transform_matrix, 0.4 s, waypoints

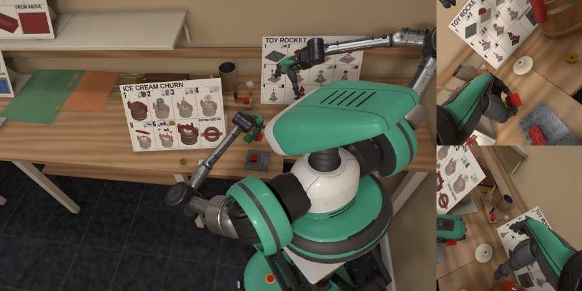R 457 -196 273, 0 0 -100, 100 0 0, 96, tips 15 -12 123, 21 106 124, 4 106 125, -13 107 122, -28 104 102. L 452 -58 75, 2 -1 -100, -62 78 -1, 15, tips 16 -26 124, 16 -65 125, 6 -45 62, -10 -43 56, -22 -42 51. Base. Camera -219 371 1076, 57 -21 -79, -49 -86 -12
right matrix: 0.000 1.000 -0.001 0.457 1.000 0.000 0.001 -0.196 0.001 -0.001 -1.000 0.273; gripper: 0.096; thumb: 0.015 -0.012 0.123; index: 0.021 0.106 0.124; middle: 0.004 0.106 0.125; ring: -0.013 0.107 0.122; little: -0.028 0.104 0.102
left matrix: -0.782 -0.623 0.016 0.452 -0.623 0.782 -0.007 -0.058 -0.008 -0.015 -1.000 0.075; gripper: 0.015; thumb: 0.016 -0.026 0.124; index: 0.016 -0.065 0.125; middle: 0.006 -0.045 0.062; ring: -0.010 -0.043 0.056; little: -0.022 -0.042 0.051
base: 0.000 0.000 0.000

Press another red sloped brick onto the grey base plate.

right matrix: 0.000 1.000 0.000 0.457 1.000 0.000 0.000 -0.196 0.000 0.000 -1.000 0.273
left matrix: -0.677 -0.736 0.020 0.381 -0.736 0.677 -0.001 -0.031 -0.013 -0.015 -1.000 0.059; gripper: 0.000; thumb: 0.021 -0.064 0.108; index: 0.022 -0.029 0.108; ring: -0.011 -0.043 0.056; little: -0.021 -0.041 0.051
